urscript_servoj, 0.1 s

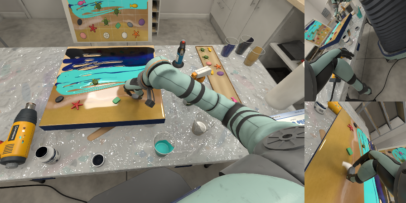R joints 31 37 -27 122 67 -99 37, 452 -134 138, 9 -10 -99, 74 68 0, 16, tips 13 19 104, 13 57 105, 6 37 55. L joints -21 68 21 90 139 -99 -53, 271 518 101, -7 -3 -100, -41 91 0, 81, tips 13 16 100, 18 -95 101, 3 -95 102. Torso joints 257. Base. Head -25 50. Camera 117 -31 612, 49 -27 -83, -42 -91 5
servoj([0.5453, 0.6424, -0.4720, 2.1259, 1.1736, -1.7227, 0.6517]) # right
rq_move(206) # right
set_thumb([0.013, 0.019, 0.104]) # right
set_index([0.013, 0.057, 0.105]) # right
set_middle([0.006, 0.037, 0.055]) # right
servoj([-0.3662, 1.1795, 0.3705, 1.5756, 2.4307, -1.7241, -0.9192]) # left
rq_move(0) # left
set_thumb([0.013, 0.016, 0.100]) # left
set_index([0.018, -0.095, 0.101]) # left
set_middle([0.003, -0.095, 0.102]) # left
set_torso([0.257])
set_base([0.000, 0.000, 0.0000])
set_head([-0.4350, 0.8739])

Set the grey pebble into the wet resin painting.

servoj([0.5384, 0.6425, -0.4731, 2.1260, 1.1661, -1.7154, 0.6463]) # right
rq_move(253) # right
set_thumb([0.013, 0.024, 0.103]) # right
set_index([0.013, 0.052, 0.104]) # right
set_thumb([0.013, 0.017, 0.100]) # left
set_base([0.000, 0.000, 0.0001])
set_head([-0.4325, 0.8729])
